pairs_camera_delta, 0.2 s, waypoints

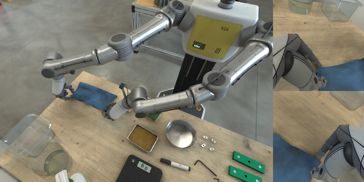R -385 21 893, 19 28 94, -38 90 -20, 8, tips 16 33 134, 17 68 135, 7 47 80, -11 43 71. L -170 99 840, -56 0 83, 53 -77 36, 8, tips 16 -33 134, 17 -68 136, 7 -47 79, -11 -43 71. Camera 759, 1 -60 -80

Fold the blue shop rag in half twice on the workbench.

R: position x=-8 y=-1 z=-20 grip=+1 thumb thumb_x=+0 thumb_y=+0 thumb_z=+0 index index_x=+0 index_y=+1 index_z=+0 middle middle_x=+0 middle_y=+0 middle_z=+0 ring ring_x=+0 ring_y=+0 ring_z=+0 | L: position x=+0 y=+3 z=-21 grip=+1 thumb thumb_x=+0 thumb_y=+0 thumb_z=+0 index index_x=+0 index_y=+0 index_z=+0 middle middle_x=+0 middle_y=+0 middle_z=+1 ring ring_x=+0 ring_y=+0 ring_z=+0
